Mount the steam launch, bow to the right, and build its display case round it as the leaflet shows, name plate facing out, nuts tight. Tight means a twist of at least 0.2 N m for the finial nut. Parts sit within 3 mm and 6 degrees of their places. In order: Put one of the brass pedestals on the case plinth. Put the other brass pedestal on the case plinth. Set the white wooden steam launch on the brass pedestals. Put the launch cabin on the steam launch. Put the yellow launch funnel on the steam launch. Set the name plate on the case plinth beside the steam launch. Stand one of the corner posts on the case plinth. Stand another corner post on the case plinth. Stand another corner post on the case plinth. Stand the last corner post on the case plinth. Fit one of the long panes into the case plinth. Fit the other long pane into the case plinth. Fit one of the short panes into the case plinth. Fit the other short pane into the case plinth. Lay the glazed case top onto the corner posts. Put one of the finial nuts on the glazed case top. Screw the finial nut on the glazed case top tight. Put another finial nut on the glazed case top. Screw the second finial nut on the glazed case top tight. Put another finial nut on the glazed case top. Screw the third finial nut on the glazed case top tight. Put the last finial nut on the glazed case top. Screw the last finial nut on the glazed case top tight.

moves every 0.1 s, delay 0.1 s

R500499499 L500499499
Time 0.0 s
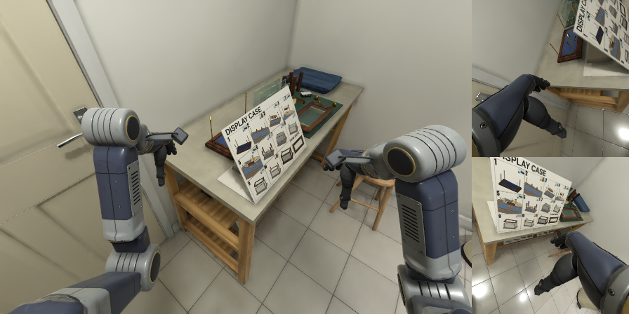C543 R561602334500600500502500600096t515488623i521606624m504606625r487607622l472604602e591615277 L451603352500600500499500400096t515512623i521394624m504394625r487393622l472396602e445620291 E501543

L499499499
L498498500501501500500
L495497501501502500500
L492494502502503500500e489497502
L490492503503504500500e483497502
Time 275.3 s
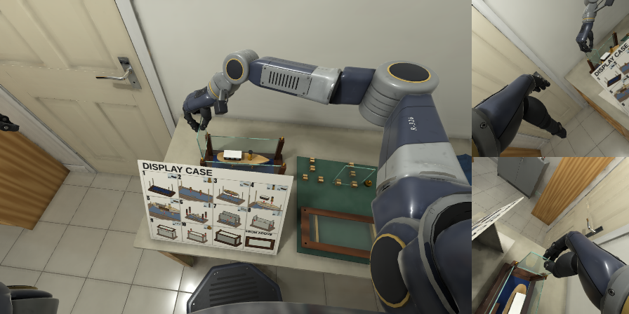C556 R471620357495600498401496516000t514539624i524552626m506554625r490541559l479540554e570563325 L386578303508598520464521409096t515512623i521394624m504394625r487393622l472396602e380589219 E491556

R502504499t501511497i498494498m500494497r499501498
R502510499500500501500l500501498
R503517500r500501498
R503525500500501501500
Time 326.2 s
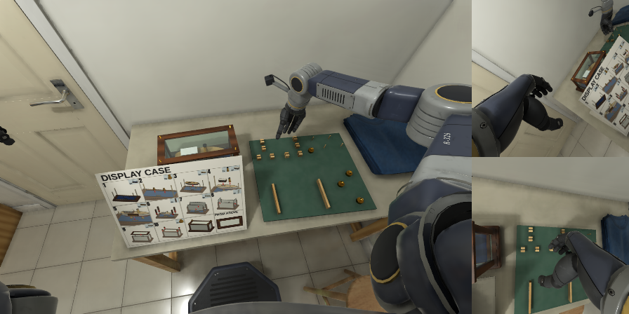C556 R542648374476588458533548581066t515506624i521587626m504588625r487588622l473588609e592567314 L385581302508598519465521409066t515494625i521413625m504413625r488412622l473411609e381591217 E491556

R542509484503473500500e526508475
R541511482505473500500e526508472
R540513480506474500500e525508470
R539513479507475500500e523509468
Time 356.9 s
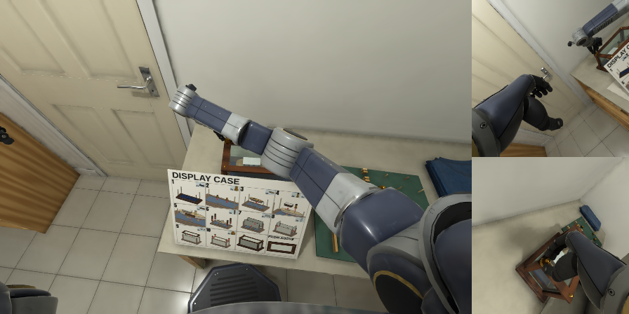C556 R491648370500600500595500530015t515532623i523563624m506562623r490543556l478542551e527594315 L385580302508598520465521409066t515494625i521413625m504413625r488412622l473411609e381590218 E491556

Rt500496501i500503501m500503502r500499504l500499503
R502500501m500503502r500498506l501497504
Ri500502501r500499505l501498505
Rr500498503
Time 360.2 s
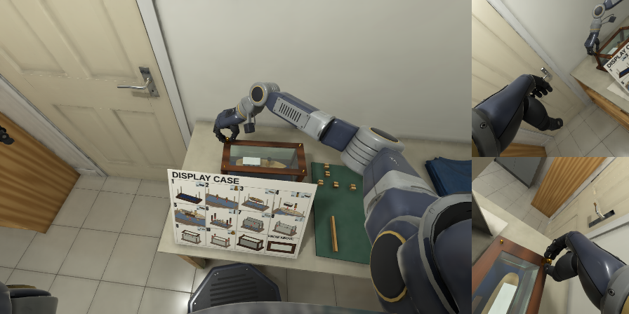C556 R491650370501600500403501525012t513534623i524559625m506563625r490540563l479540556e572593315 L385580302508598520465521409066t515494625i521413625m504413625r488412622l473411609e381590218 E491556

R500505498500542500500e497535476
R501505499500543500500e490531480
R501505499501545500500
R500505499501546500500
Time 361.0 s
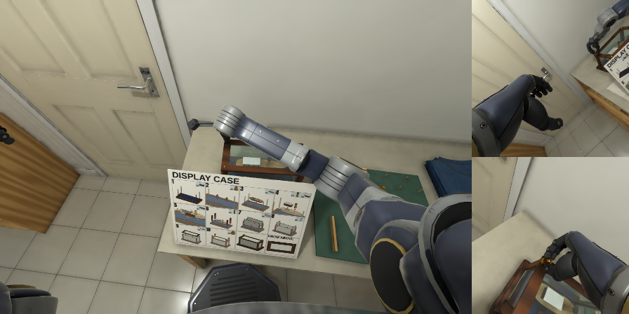C556 R491650370500600499497501600011t513534623i524559625m506562625r490541560l479540555e561609307 L385580303508598520465521409066t515494625i521413625m504413625r488412622l473411609e381590218 E491556

R501504500501553500500t503509497i499496499m500495498r500501499e449489510
R501504501501553500500t503510497m500494498r500501498l500501499e447484508
R501504501501550500500t503511497i499496499m500493498l500500499e448480506
R501504501501547500500t504512497l500500499e450476504
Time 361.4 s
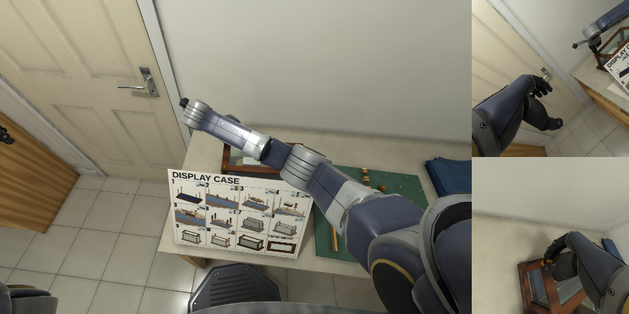C556 R491650371500600499576500565010t512534623i523557624m506562625r490542559l478541554e540604312 L385580303508598520465521409066t515494625i521413625m504413625r488412622l473411609e381590218 E491556

R501501500501534500500t502505499i500498500m500497499e465479502
R501496499t501499500i500501500m500500499r500500501l500500501
R501494500t500497500i500502500m500501499
Rt500496500i500503500m500502499
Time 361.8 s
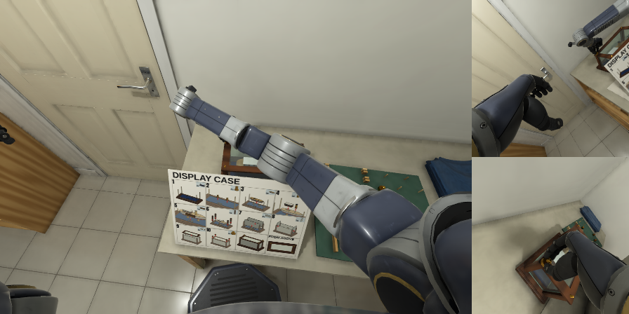C556 R491649370501600499595500531011t512534623i523558625m506563625r490542559l478541554e526596312 L385580302508598519465521409066t515494625i521413625m504413625r488412622l473411609e381590217 E491556

R502497499t500496500i500505500m500504500
Rt501496501i500506501r500499503l501499502
Rt502496501r500498503l501498503
Ri501503501r500498503l500499504
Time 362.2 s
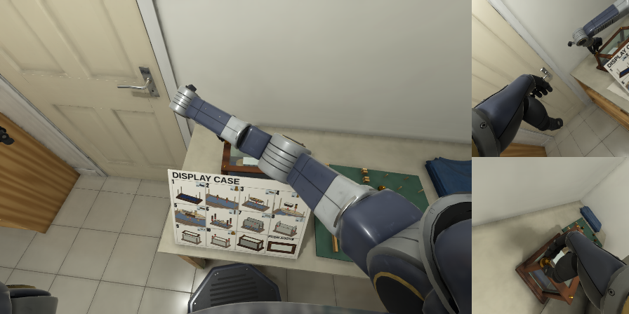C556 R491649370500600500595500531021t513529624i523564625m506567625r490541561l479540555e526597313 L385580302508598520465521409066t515494625i521413625m504413625r488412622l473411609e381590218 E491556

Ri501502500r500499503l500499502e502493505
Rt501499500l500500502e504489508
R501499499e503489508
R501499499r500501502e502490506
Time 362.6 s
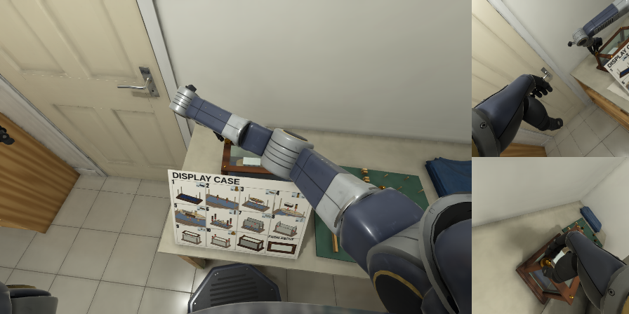C556 R491649370501600500595499531024t514527624i524566626m506567625r490540564l478539559e527594314 L385580302508598519465521409066t515494625i521413625m504413625r488412622l473411609e381590217 E491556

Re501493504
hold
hold
hold
R501499499500479500500
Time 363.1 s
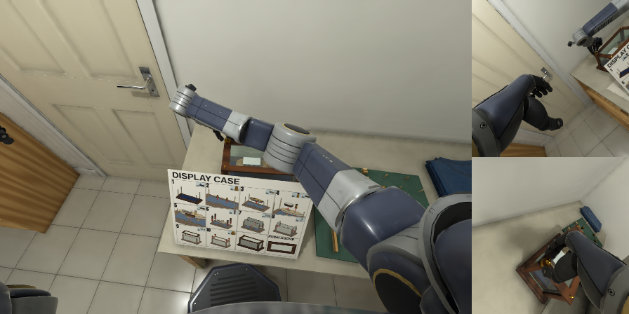C556 R491648370500600500595500531025t515527624i524567626m506567625r491540566l478539559e528592316 L385580302508598519465521409066t515494625i521413625m504413625r488412622l473411609e381590217 E491556

R501499498500459500500
R502500497500451501500e551514501
R502500498500449501500
R501500497500448500500
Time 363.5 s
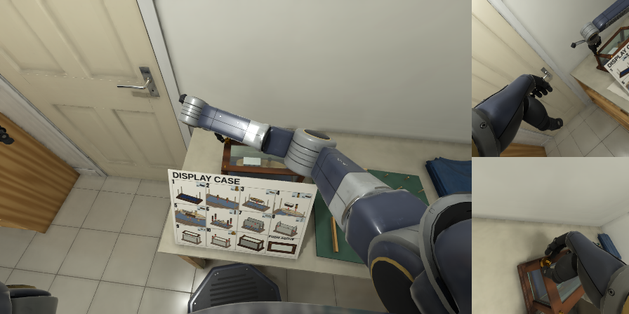C556 R491648370500600500575500566025t515527624i524567626m506567625r491540566l478539559e544597317 L385580302508598519465521409066t515494625i521413625m504413625r488412622l473411609e381590217 E491556

R500499497500448500500e550502494
R500499498500448500500
R501499498500448500500e543492493
R502499499500452501500
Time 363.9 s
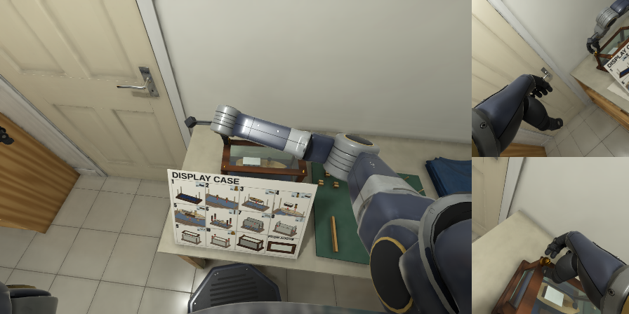C556 R490648369501600500494500600025t515527624i524567626m506567625r491540566l478539559e566598314 L385580302508598520465521409066t515494625i521413625m504413625r488412622l473411609e381590218 E491556

R503499500499457501500
R503500500499460501500e517483503
R502499500500463501500
R502498501500465501500e502486506
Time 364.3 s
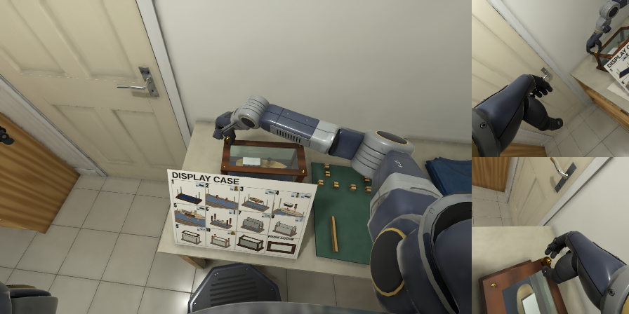C556 R491649369501600500432501573025t515527624i524567626m506567625r491540566l478539559e578592313 L385580302508598520465521409066t515494625i521413625m504413625r488412622l473411609e381590218 E491556

R502498501500465501500
R502498501500464501500
R502499500500463500500
R501500500500461500500t500504501i500494500m500496501
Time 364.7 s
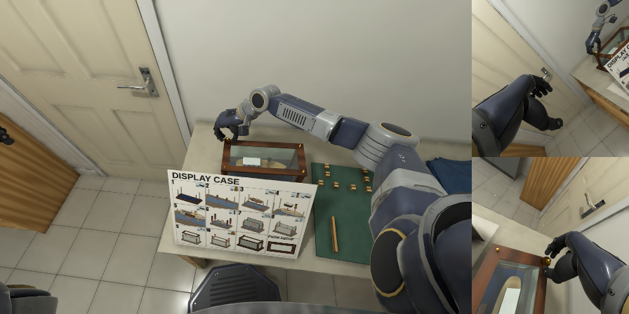C556 R491649369501600500404501527025t515527624i524567626m506567625r491540566l478539559e576590315 L385580302508598520465521409066t515494625i521413625m504413625r488412622l473411609e381590217 E491556

R501501500500458500500
R501502500500460500500t500505500i500494500m500495500
R501505499500477501500i499498499m500498499e471491510
R501507498500500500500t501507498i499497499m500496498r500500499
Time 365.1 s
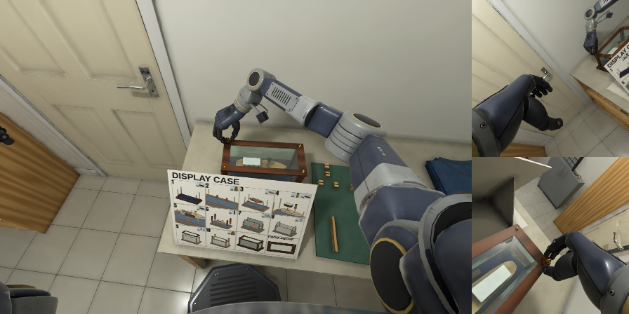C556 R492649369501600500404501473017t515530625i524561626m506564626r491540566l478539559e560587321 L385580302508598519465521409066t515494625i521413625m504413625r488412622l473411609e381590217 E491556

R503506499501524499500t501508498i499496499m500496499r500500497l501500498
R503506499501540499500m500497499
R502505499500543500500r499500497l500500498e536509485
R502505499500540500500m500496499l500501498e528502489
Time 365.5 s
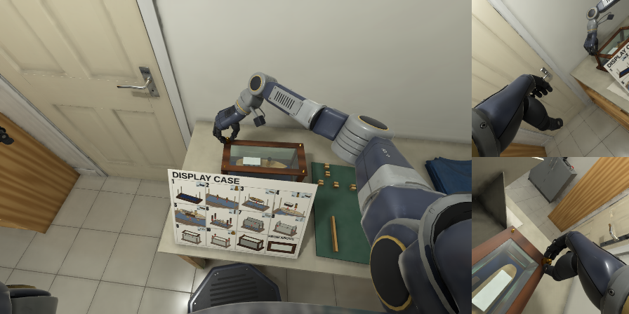C556 R491650370501600501400501493013t514533624i524560625m506562625r491540564l479539557e569589319 L385580302508598520465521409066t515494625i521413625m504413625r488412622l473411609e381590218 E491556

R501506499500538500500e520506489
R501506498500538500500e510519485
R501505498500538500500e500531481
R501506498500539500500e492530484
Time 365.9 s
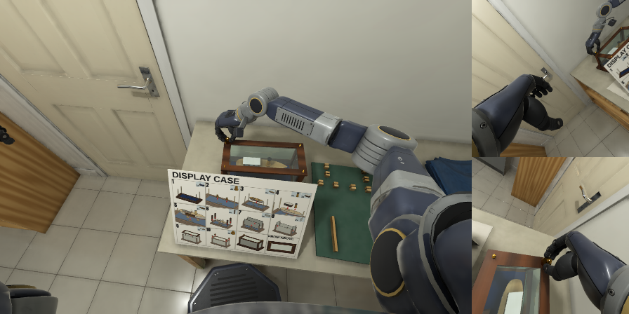C556 R491650370501600500410501544012t514533624i524559625m506562625r490540562l479540556e577593314 L385580303508598520465521409066t515494625i521413625m504413625r488412622l473411609e381590218 E491556

R500505499500541500500t502508498r500501499l500500499
R500505499500544500500
R500505499501548500500
R500505500501551500500e462510503
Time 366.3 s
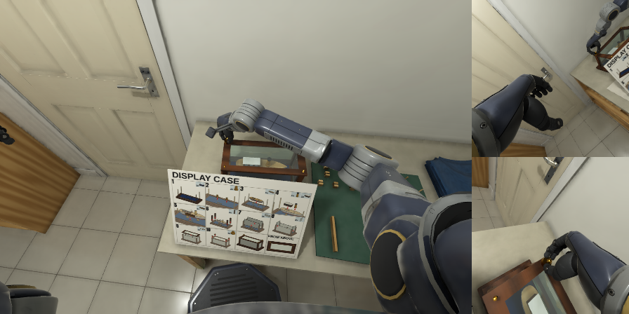C556 R491650370500600499459501591012t513534624i524559625m506562625r490541561l478540555e571603310 L385580303508598520465521409066t515494625i521413625m504413625r488412622l473411609e381590218 E491556

R501505500501552500500t503508498i499496499m500495498r500500499e456502508
R501505500501553500500t503510498i499495499m500494498r500500498l501500499e451498509
R501505501500553500500t503511497r500501498e447494508
R501505500500552500500t504512496i499495498m500493497r500501498l500501499e446487507
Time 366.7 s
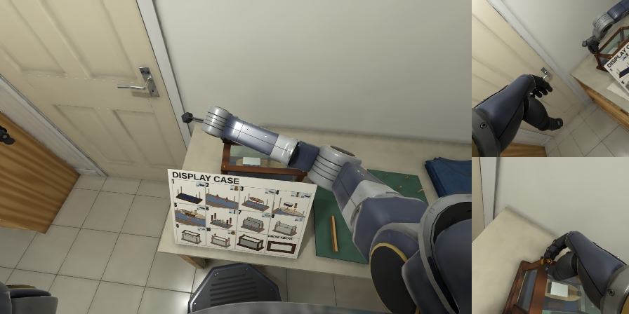C556 R491650370500600500525500597011t513534624i524558625m506562625r490541561l478540555e553604313 L385580303508598520465521409066t515494625i521413625m504413625r488412622l473411609e381590218 E491556

R501505500501551500500t505514496i499495498m499492497r500501498l500501499e448481505
R501505501501548500500t504511497m499493498l500500499e448478502
R501501500501533500500t502505499i500499500m500497499e464483500
R501496499t500499500i500501501m501500500r500500501l500499501
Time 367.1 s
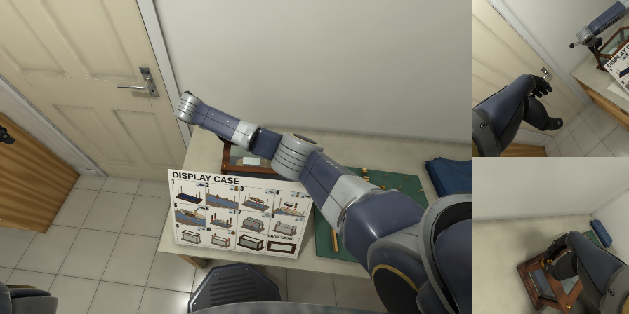C556 R491650371500600500586500551009t512535623i523556624m506562625r490542558l478541553e531596315 L385580303508598520465521409066t515494625i521413625m504413625r488412622l473411609e381590218 E491556

R501495500t500497500i500502500m501502499
R502496500t500496500i500503500m500503499
Rt500495500i500505500m500504500
Rt501495500i500507500r500499503l501500502
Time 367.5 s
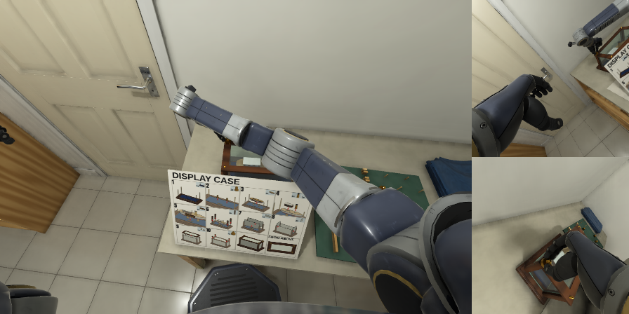C556 R491649370500600500594500533014t512533624i523559625m507564625r490542559l478540554e528594314 L385580302508598519465521409066t515494625i521413625m504413625r488412622l473411609e381590217 E491556

Rt502496500i500506500r500498503
Rt502498501r500498504
R501499500500493500500r500499503l500500502
R501499499500474500500
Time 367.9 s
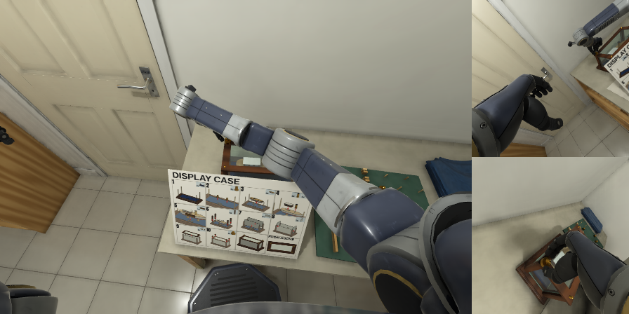C556 R491649370500600500594500533024t514528624i523566625m507567626r490540562l479540556e528594315 L385580302508598520465521409066t515494625i521413625m504413625r488412622l473411609e381590217 E491556

R502500498500457500500t501500500r500500502l500500502
R502500498500450501500r500500502l500500502e551516498
R501499497500449501500
R501499497500448500500e551507493
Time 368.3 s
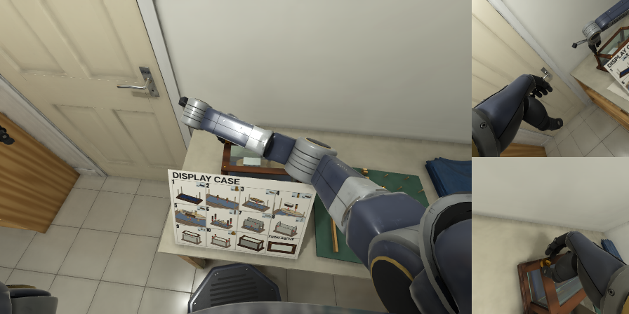C556 R491649370500600500569500572024t515527624i523566625m507567626r490540565l478540558e545601314 L385580302508598519465521409066t515494625i521413625m504413625r488412622l473411609e381590217 E491556

R500500498500448500500l501499501
R501500498500448500500e545499491
R502499498500449500500
R502499499500453501500
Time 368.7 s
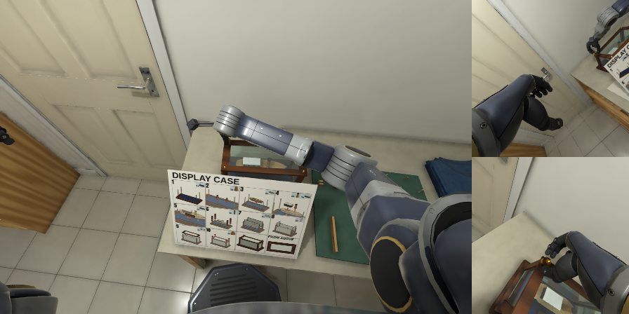C556 R491649369501600500486500599024t515527624i523566625m507567626r490540566l479539560e566603310 L385580302508598520465521409066t515494625i521413625m504413625r488412622l473411609e381590217 E491556

R502500499499456501500e523485502
R503499500499459501500
R503498501500461501500
R502499501500461501500e498485511
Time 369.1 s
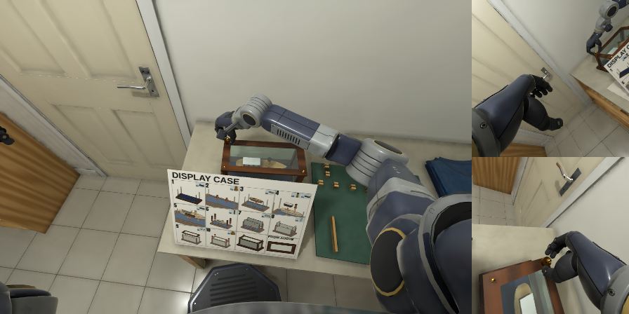C556 R491649369501600500426501567024t515527624i523566625m507567626r490540566l479539560e577597311 L385580302508598520465521409066t515494625i521413625m504413625r488412622l473411609e381590218 E491556

R502499501499461500500
R502498501499461500500
R501499500499459501500t500505500i500496500m500494499
R501501500500456501500
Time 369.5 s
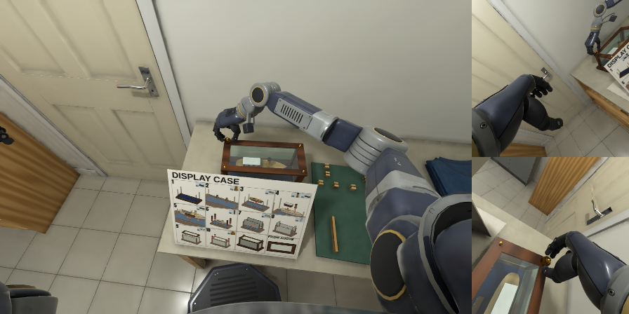C556 R492649369501600500401501514024t515527624i523566625m507567626r490540566l479539560e573593315 L385580302508598520465521409066t515494625i521413625m504413625r488412622l473411609e381590217 E491556

R501501500500458501500i500496500m500495500
R501504499500476501500t500503500i500496500m499500500
R501507498500498500500t500502499i500501500m499498499e495498501
R503506498501521499500t501507498i500498499m500496498r500501498l500500498e524508492
